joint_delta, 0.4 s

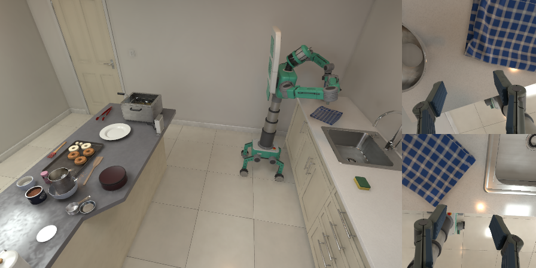R joints 113 46 83 123 -79 -89 85, 416 -212 237, 12 -2 -99, -14 -99 0, 64. L joints 118 32 72 106 -77 -77 62, 500 149 238, 17 -3 -98, -15 -99 0, 70. Torso joints 401. Base. Camera -424 -2171 1107, -15 80 -58, 98 19 1

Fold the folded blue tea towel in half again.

R446458458416455538537473 L421403488351465555376477 B500500500
